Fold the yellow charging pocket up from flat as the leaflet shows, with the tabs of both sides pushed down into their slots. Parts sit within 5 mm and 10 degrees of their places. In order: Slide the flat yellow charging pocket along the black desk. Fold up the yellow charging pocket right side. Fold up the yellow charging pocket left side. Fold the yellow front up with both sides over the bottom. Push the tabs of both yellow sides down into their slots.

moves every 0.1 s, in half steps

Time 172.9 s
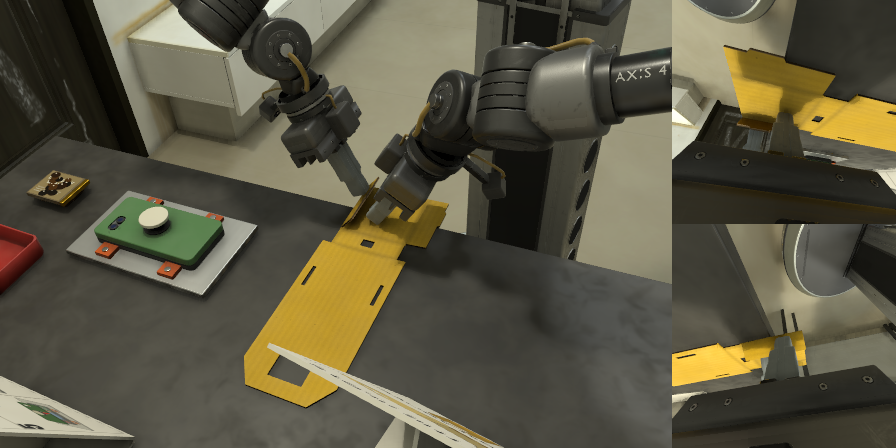C542 R496637422539590481543500590000e423542464 L499639411451584524457500410000e584562359

hold
R501504498
hold
hold
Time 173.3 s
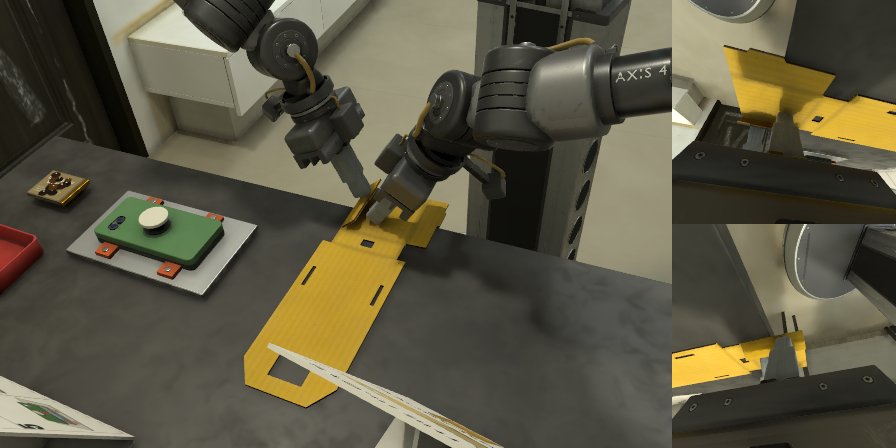C542 R496638422538591481543500590000e423543463 L499639411450584524457500410000e584562359

hold
R497500501499500497500
R495496502498500492500
R491496504495500488500
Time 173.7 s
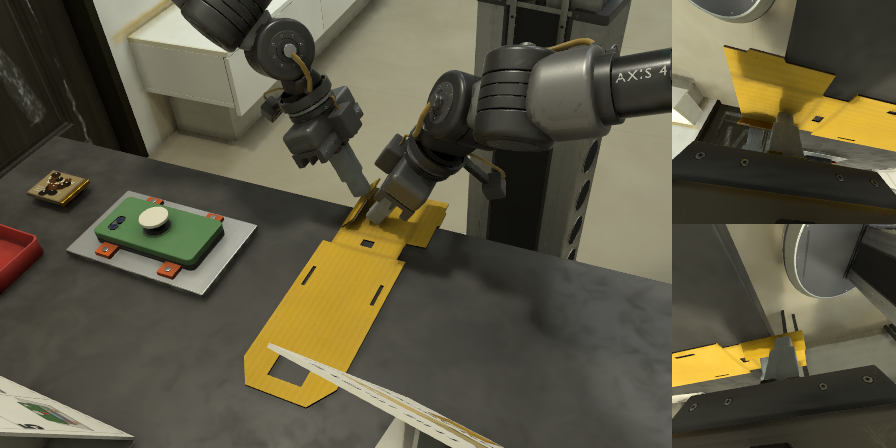C542 R496637422540590481543500590000e422543465 L499639411450583524457500410000e584562359

R486496504495500488500
R485498506495500488500
R484498505495500488500
R485500506494500490500
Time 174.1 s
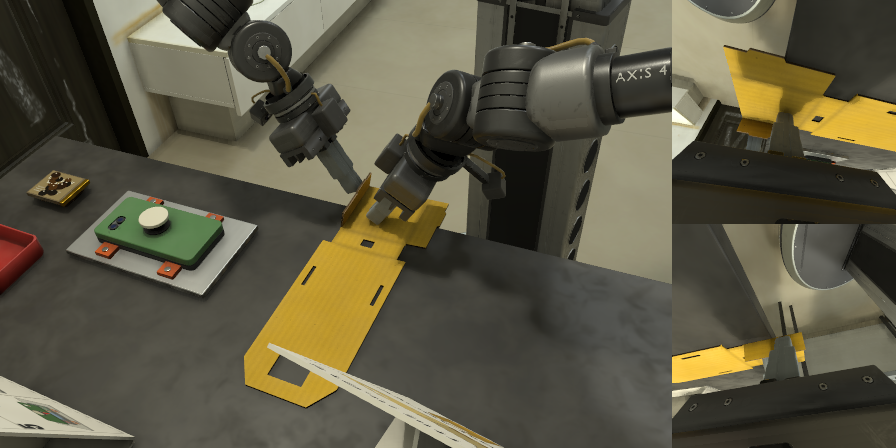C542 R493636423547585478543500590000e419543471 L499639411450584524457500410000e584562359

R486502504495500493500
hold
hold
hold
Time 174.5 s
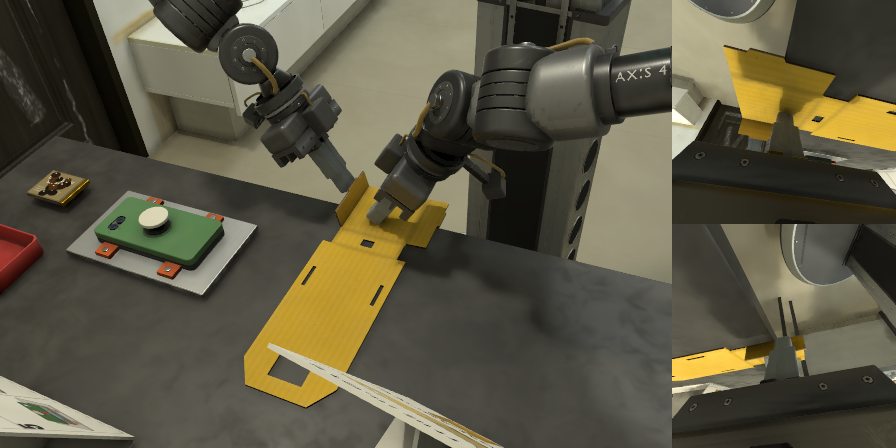C542 R491637424550583476543500590000e418543475 L499639411450584524457500410000e584562359

hold
hold
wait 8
R494500503
R490500506
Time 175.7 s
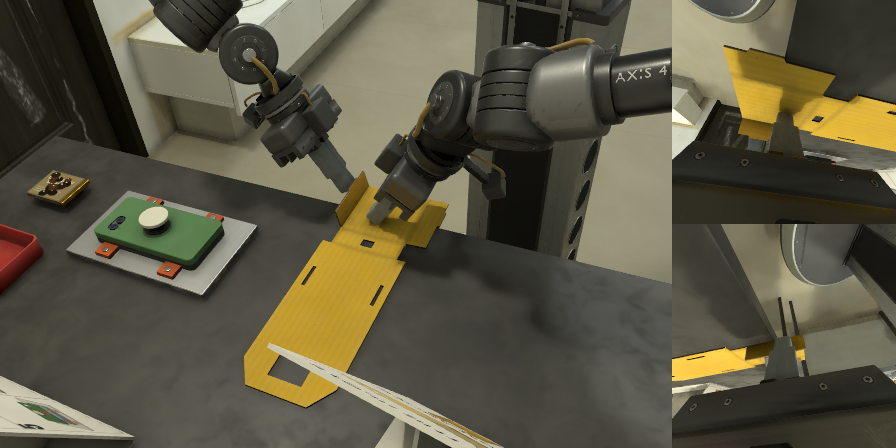C542 R491637424550583476543500590000e417543475 L499639411450584524457500410000e584562359

R487498507e494490503
R488496505
R489494503
R491496504
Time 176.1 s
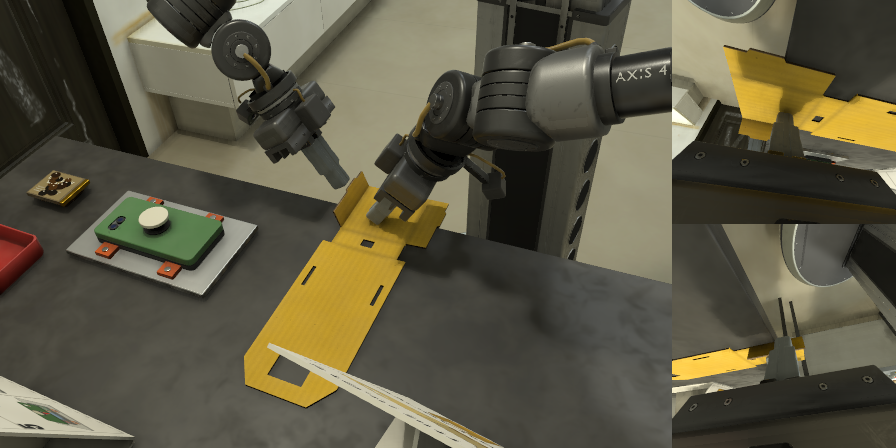C542 R489636425550583476543500590000e416541476 L499639411450584524457500410000e584562359

hold
hold
R498500499
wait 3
R497492496 L501508498
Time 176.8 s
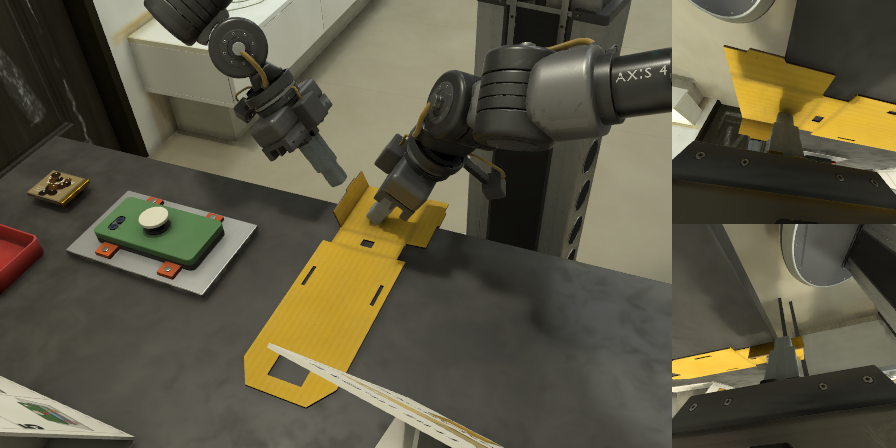C542 R488635426550583476543500590000e416541476 L499639411450584524457500410000e584562359

R498486492 L504500497
R499482490502500501500 L506494497
R501484489 L508490498
R505488487501500503500 L515492497501500503500
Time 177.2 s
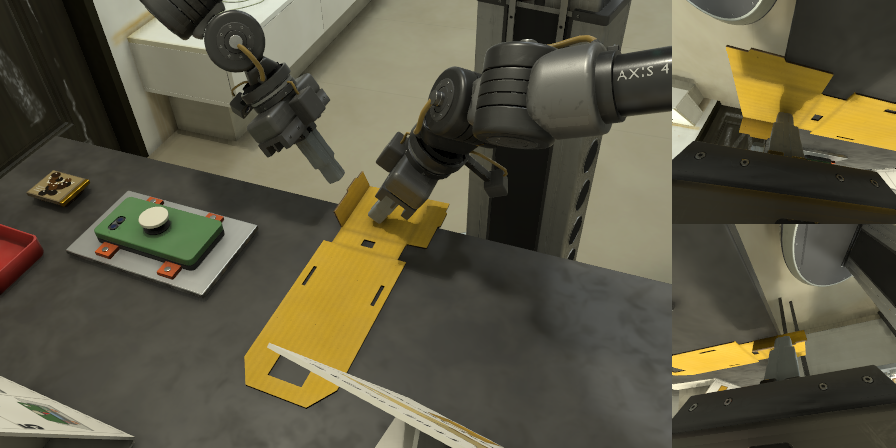C542 R488632424550583476543500590000e415538475 L500638410451584524457501410000e584561358

R506492485 L523498497502500505500
R508494482 L534500496503500506500
R507496479 L544500495502500505500
R514496476 L553500495502500505500
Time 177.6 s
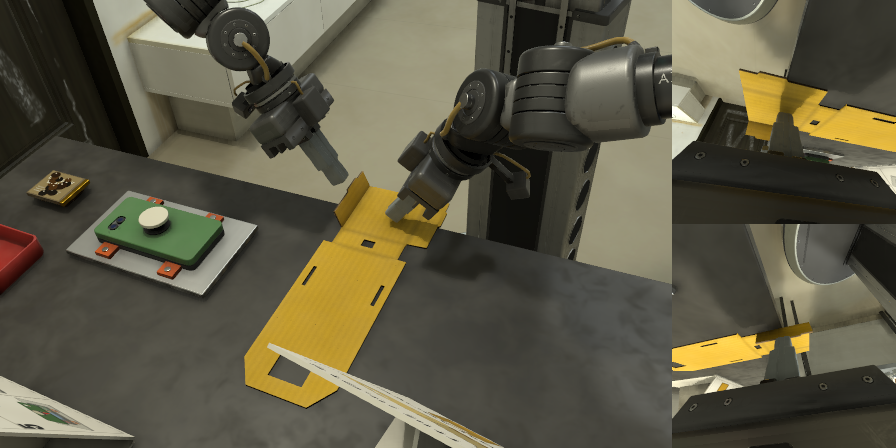C542 R489631420549584476543500590000e416538472 L507637410448582525457500410000e593561357

R519496474 L555498496503500506500
R521498475 L557498497503500506500
R522500478 L553500495503500506500
R525504480 L546500496e550490496
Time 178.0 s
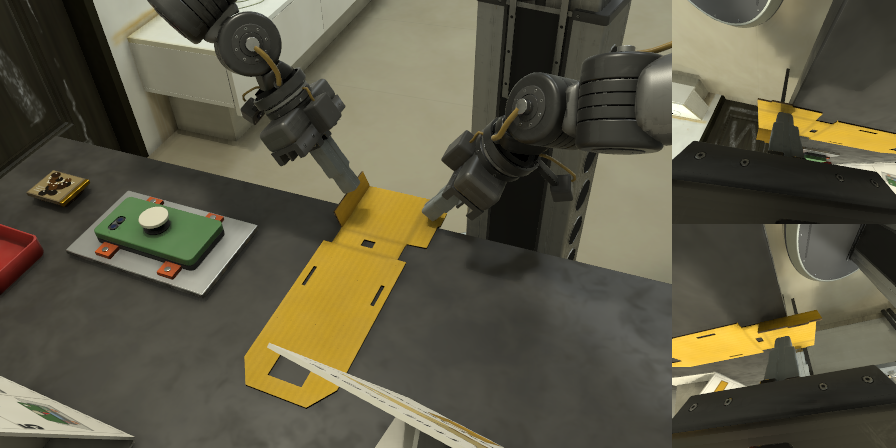C542 R494630415549584476543500590000e419539467 L518637409445579526457500410000e607561357

R526510482 L536500497503500504500e539490496
R526516482 L526506499503500504500
R525518484 L522514498503500504500
R522518485e522512478 L518520496501500503500
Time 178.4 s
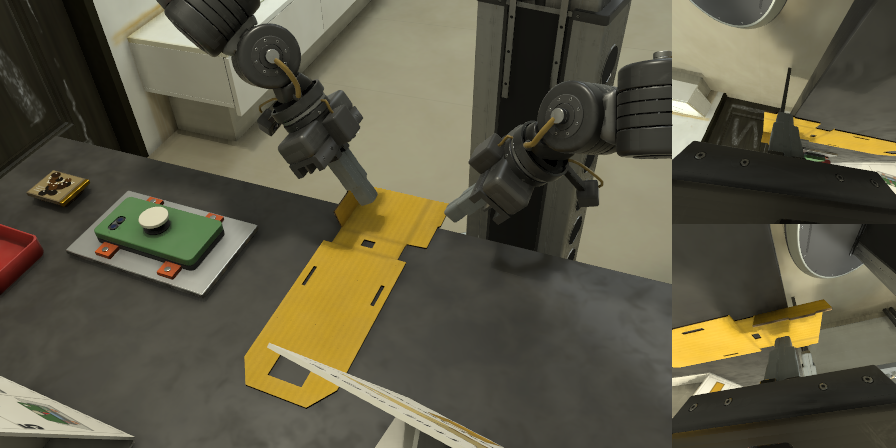C542 R499633411549584476543500590000e423542462 L524638408443577527457500410000e614560357

R520518488 L514524499
R513516493 L505522498
R508514498 L499520502
R504510497 L492516502
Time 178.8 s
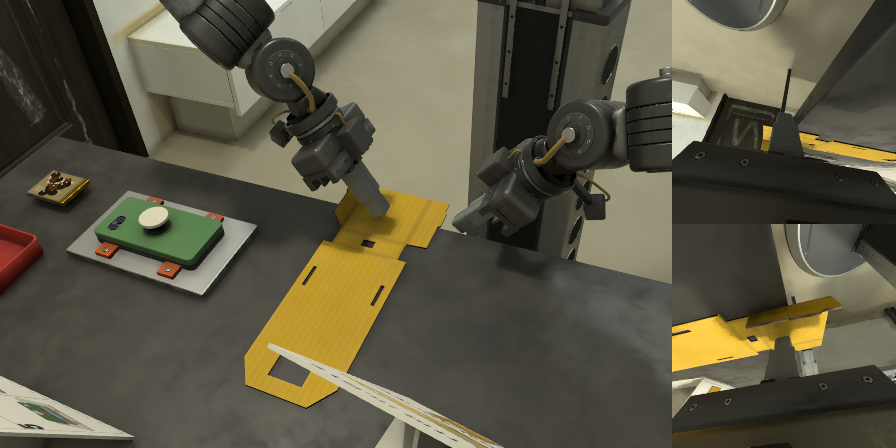C542 R502636410549584476543500590000e427544460 L526642408442577528457500410000e615561359

R503510499 L487516507
R503508499 L483514509
R503508499 L483514509
L487508507
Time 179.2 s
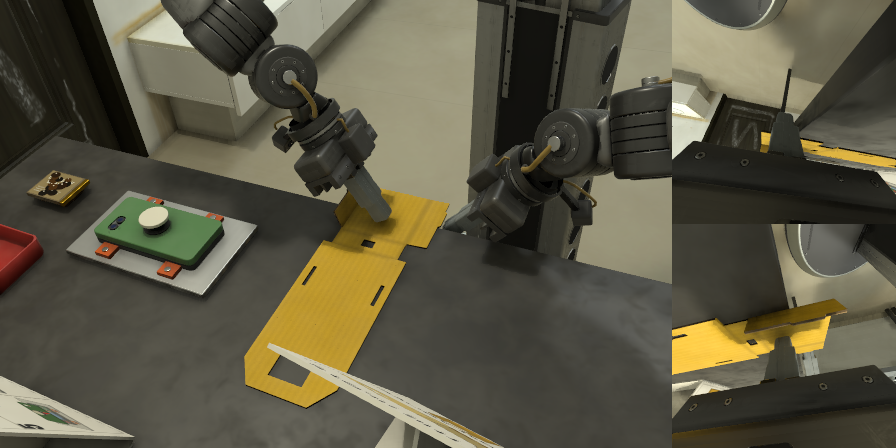C542 R502638409549584476543500590000e428546459 L523645409442577528457500410000e612564361

hold
hold
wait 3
R502498501
hold
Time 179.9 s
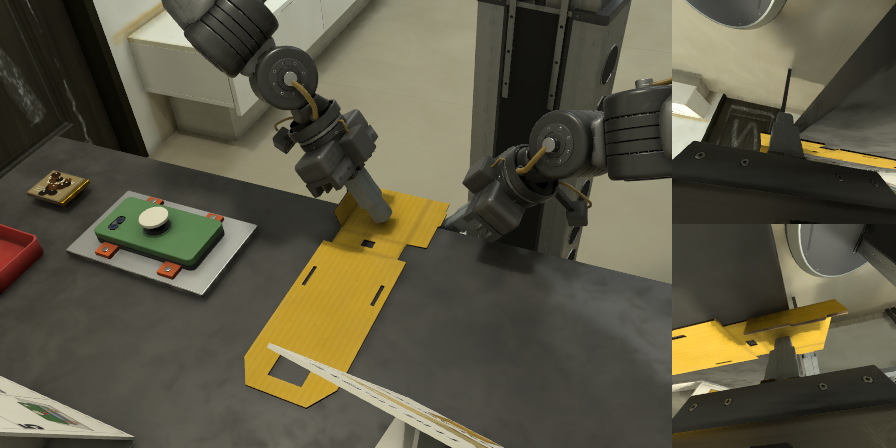C542 R503638409549584476543500590000e428546459 L522646410442577528457500410000e611564361

hold
hold
R500504500
R500510500
R502514501
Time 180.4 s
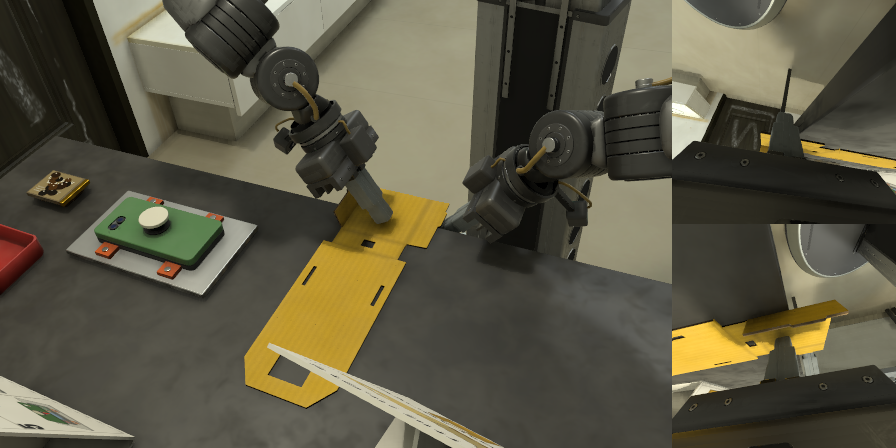C542 R503639409549584476543500590000e428546459 L522646410442577528457500410000e611564361

R499516502
hold
L500500500502500501500
hold
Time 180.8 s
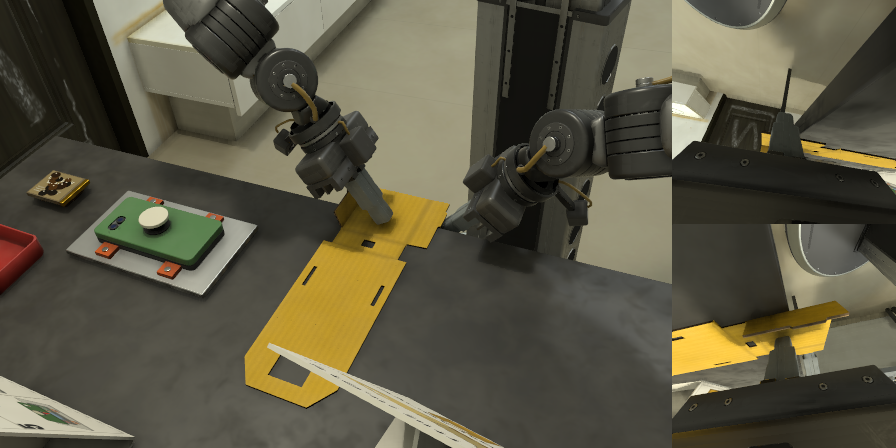C542 R503639409550583476543500590000e428546460 L522646410442577528457500410000e611564361

hold
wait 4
L496494500
L496488500
L496486500
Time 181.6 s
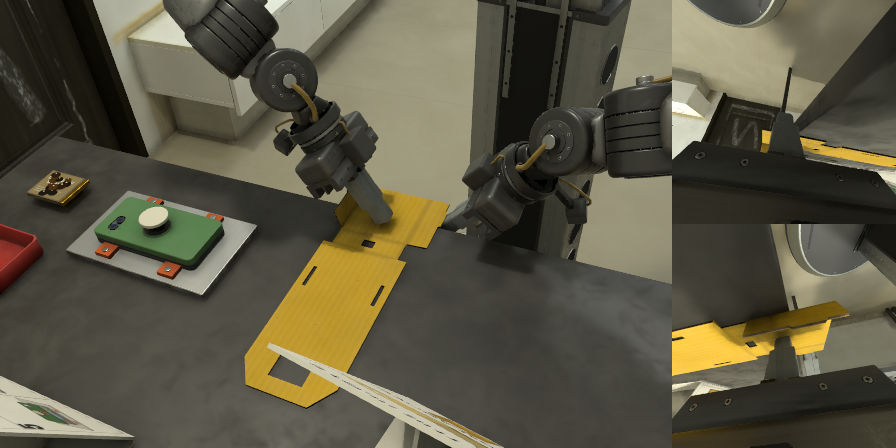C542 R503639409550583476543500590000e428546460 L522645410442577528457501410000e611564361

L498486499
L499486497498500499500
L499486497
L498484499499500497500
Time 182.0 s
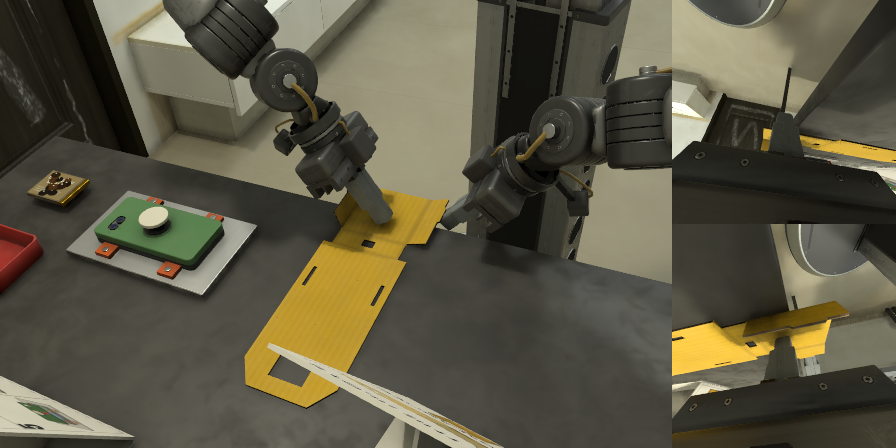C542 R503639409550583476543500590000e428546460 L522642410443577527457500410000e612563360

L496484500498500495500
L492484502497500494500
L490486501497500494500
L486488504498500495500
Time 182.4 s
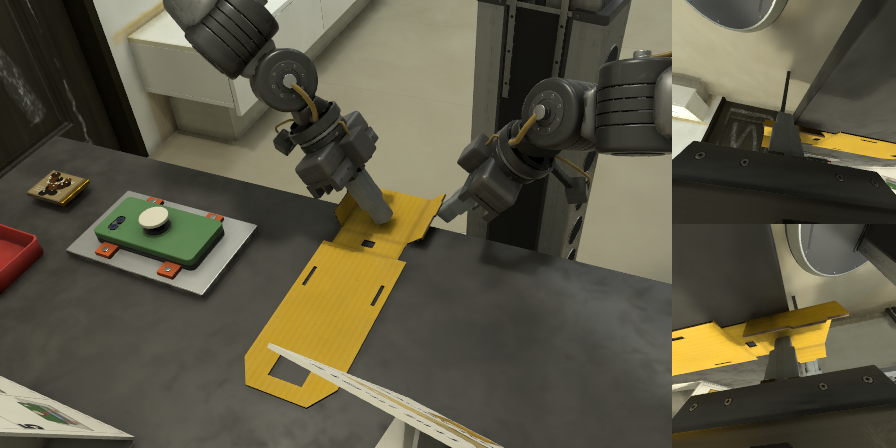C542 R503639409550583476543500590000e428546460 L521639410446580526457500410000e609562358

L485490506498500495500
L485492506498500495500
L484492507497500494500e465496492
L482494508497500494500
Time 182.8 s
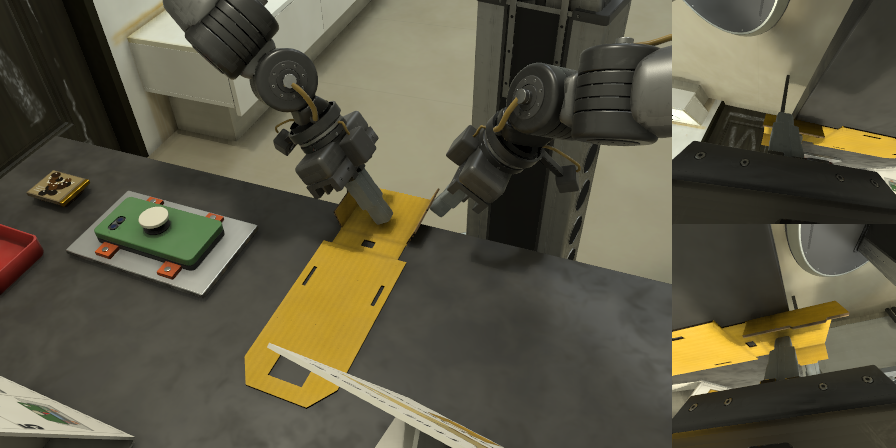C542 R503639409550583476543500590000e428546460 L519637411449583524457500410000e603561357

L482496508497502494500
L483500506496502491500
L483504506495500488500
L484506507495500488500
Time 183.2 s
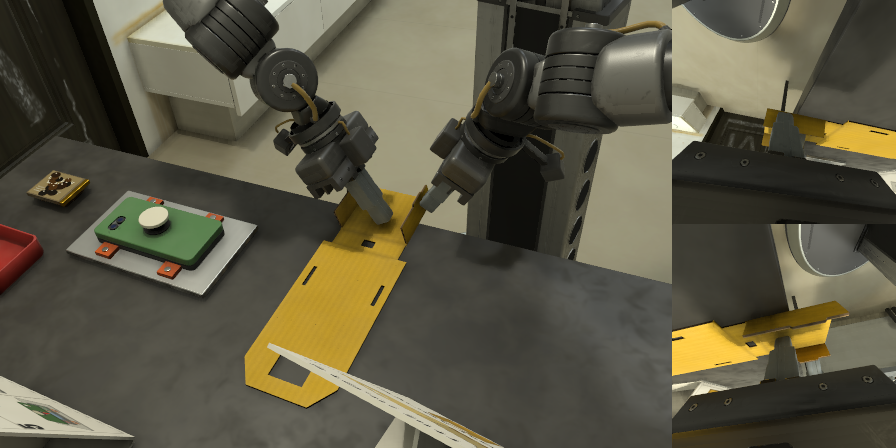C542 R503639409550583476543500590000e428546460 L516637413455587522457500410000e595561357

L488506505496500491500
L489506503496500491500
L492504502498500492500
L492504502498500495500
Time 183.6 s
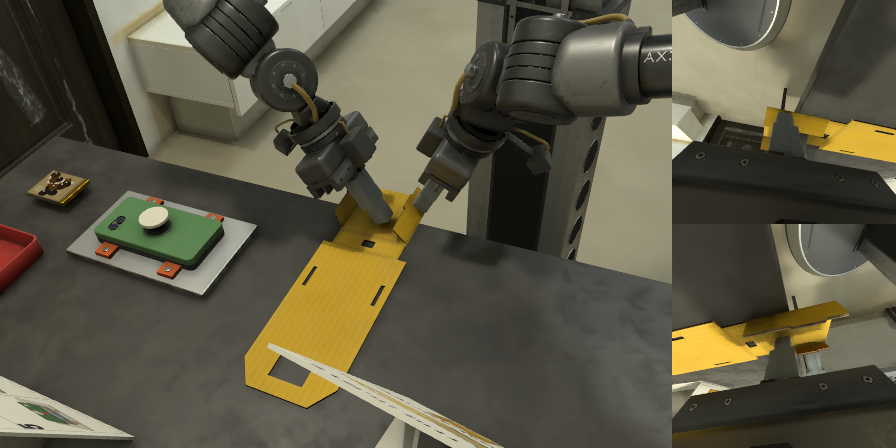C542 R503639409550583476543500590000e428546460 L514638414461590519457500410000e588560357

hold
L496504500498500499500
L498502499
hold
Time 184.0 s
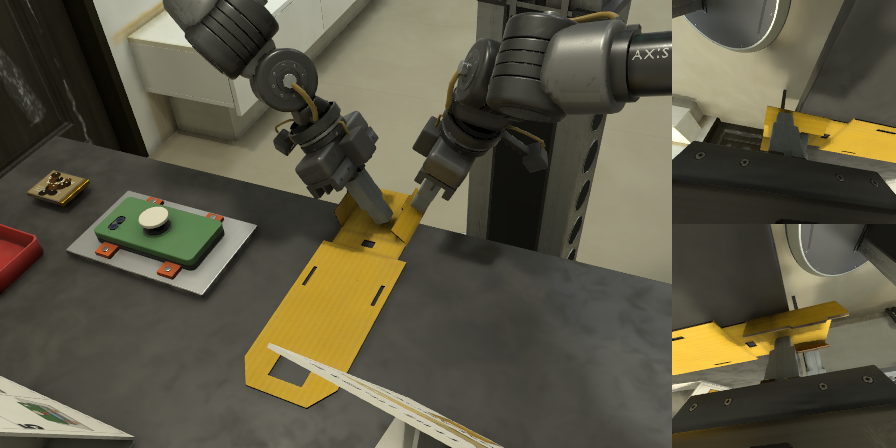C542 R503639409550583476543500590000e428546460 L514638414462591518457500410000e586560357

hold
L503500499503500504500
L505498498505500507500
L509496496506500510500
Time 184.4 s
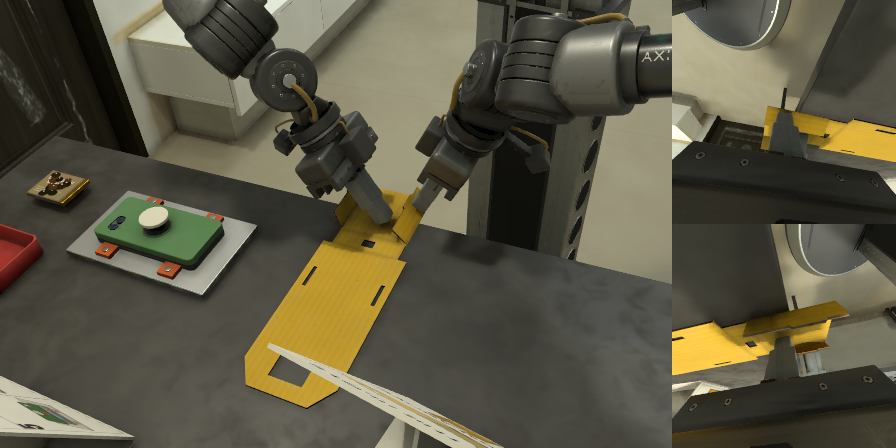C542 R503639409550583476543500590000e428546460 L514637414459589519457500410000e589561357

L511494492507500513500
L514498492507500513500
L514500492507500513500
L516500493
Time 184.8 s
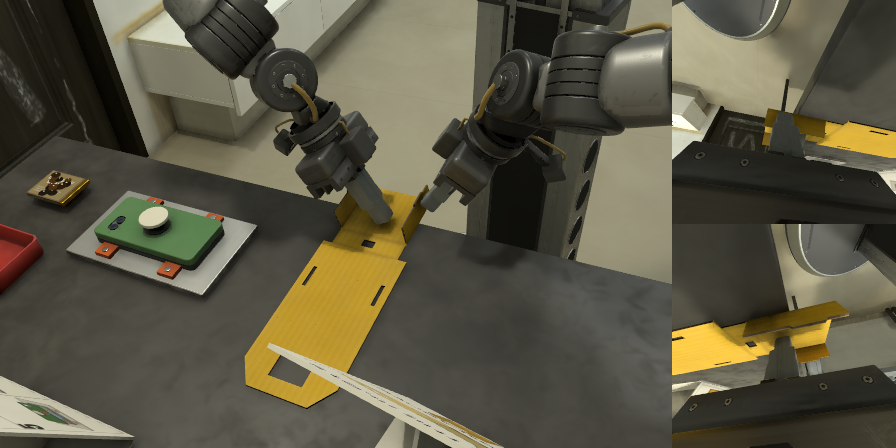C542 R503639409550583476543500590000e428546460 L517637412452584523457500410000e599561357

L518500492
L517498491
L517496491
L514494492
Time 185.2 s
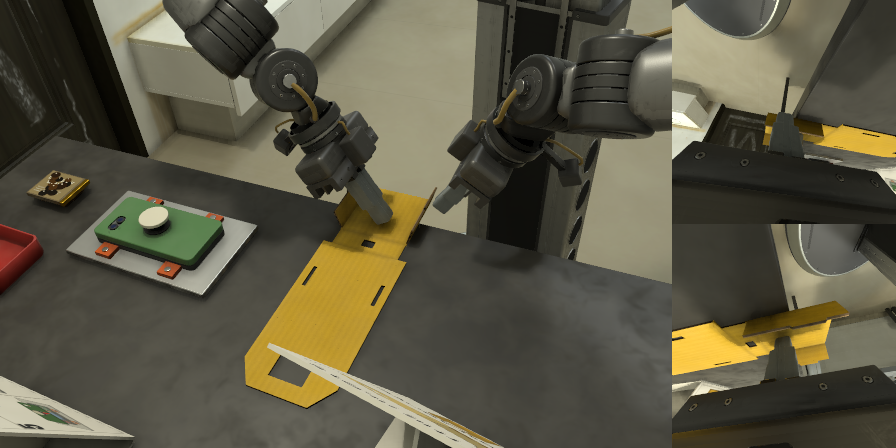C542 R503639409550583476543500590000e428546460 L521636411451584524457500410000e604560356

L510492494
hold
hold
hold
hold
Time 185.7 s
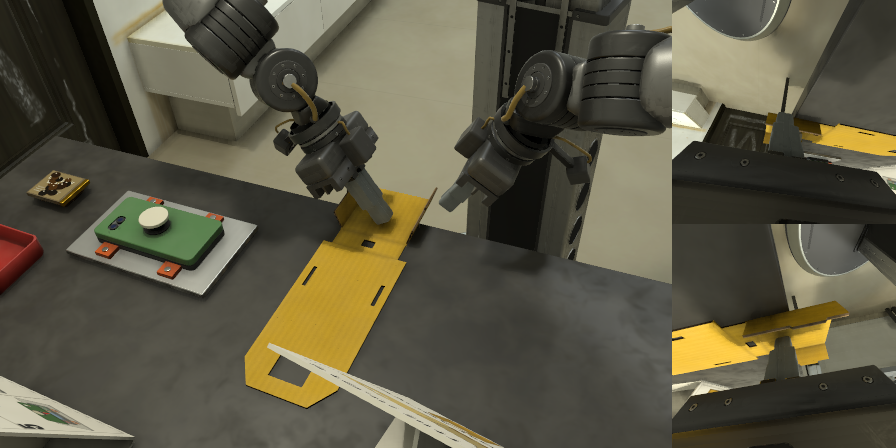C542 R503639409550583476543500590000e428546460 L522635410451584524457500410000e606559355

hold
R503508499 L506490501497510494514
R505502498 L511482504492520486511e452470475
R505494496 L511480504489524482500
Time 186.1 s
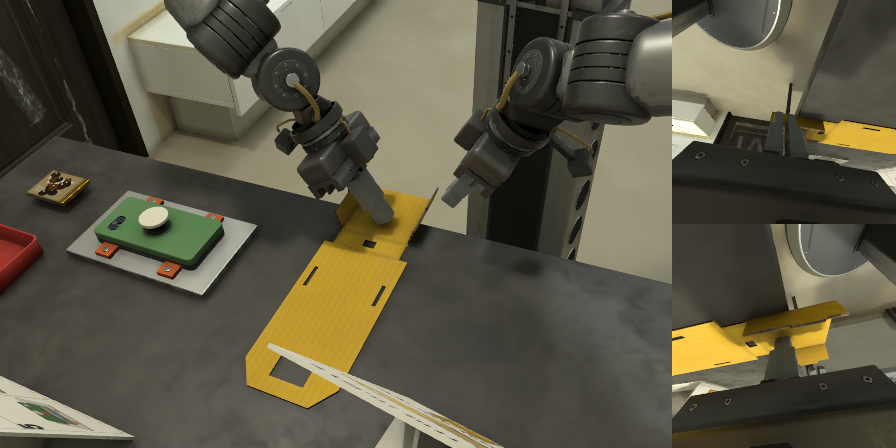C542 R503638409549584476543500590000e428546459 L524633411458587525449500414011e602557353

R501486494 L508484507489526482515
R494478485 L508488511487528486500
R488474477 L504490514484530488520
R477472464499500497500 L503494515481532489500
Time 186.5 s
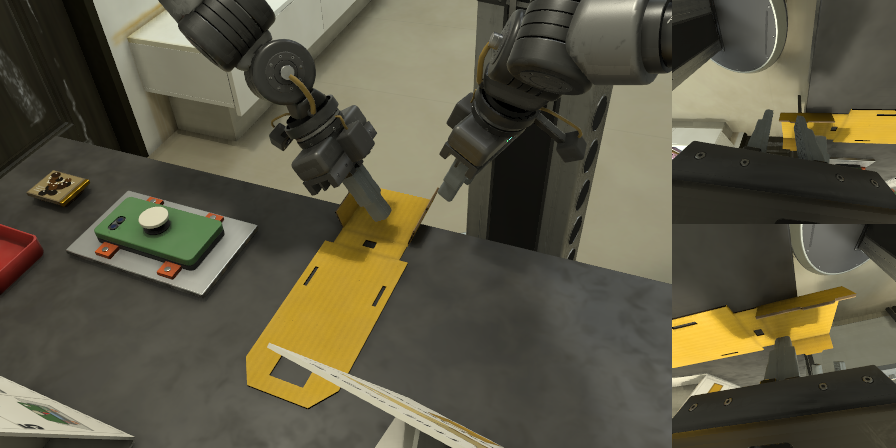C542 R502634405549584476543500590000e428544458 L525630413471593523433497426031e588552351

R467472452 L497494517481532489513
R461478446 L494494519481534489500
R464486445 L491496520481532489514
R464494450498500499500e506484476 L491496520481532489500
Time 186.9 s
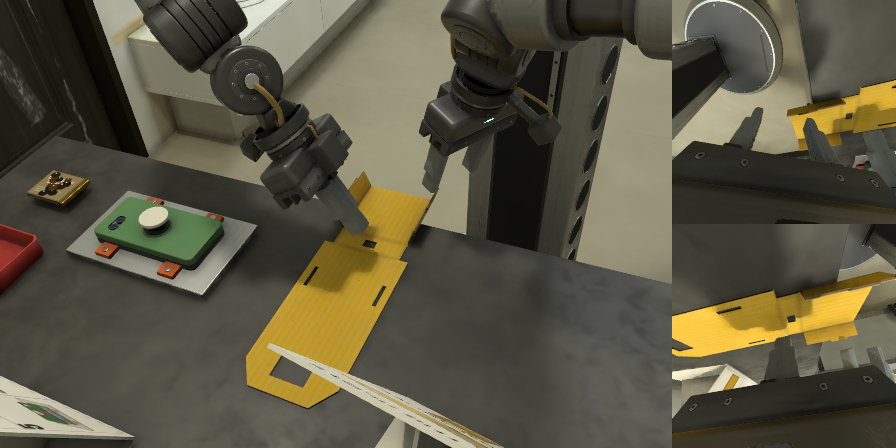C542 R494630395550583476543500590000e427539454 L524629417482597515417493444058e570549353

R465500453e509488480 L491494520481532489514
R464502454499500497500e511492481 L487494520481534489500e400474540
R464502454499500497500e512494482 L484496521481534489512e396464547
R464502454499500497500e513496480 L485496519480532491500e397456553
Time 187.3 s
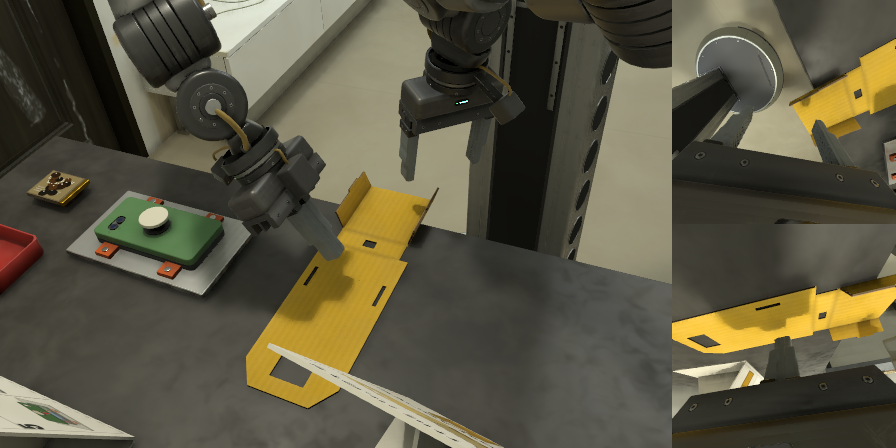C542 R487630385552582476543500590000e430537450 L521628421491599505406493466083e550544361

R464502454497500496500e516496479 L486494517480532491510e400452556
R465502455 L486496517481532489500e409454561
R466502458 L485496515481532489506e417456566
R467502461498502499500 L486498513483532490500e433466563
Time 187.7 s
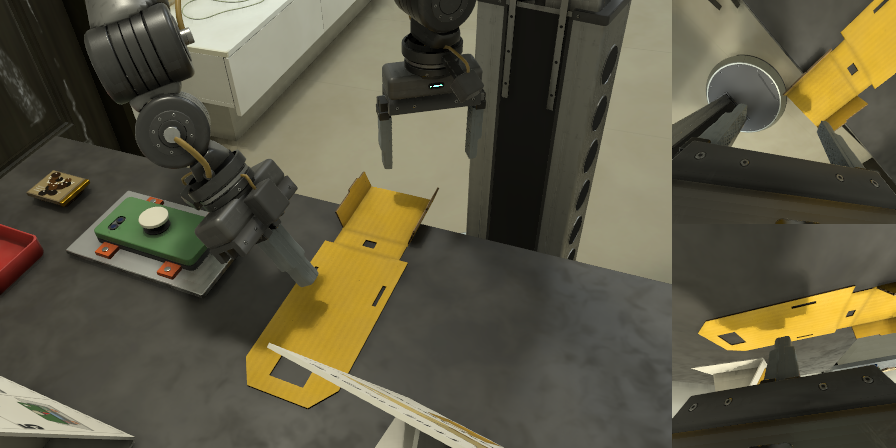C542 R480631376553581475543500590000e434536445 L518627424498600493401497490099e531534373

R470504463 L487500511482532492504e446482564
R476506466499500497500 L485504510484532496500
R480508470499500497500 L485508510489530499504
R483508477 L485514510492530502500
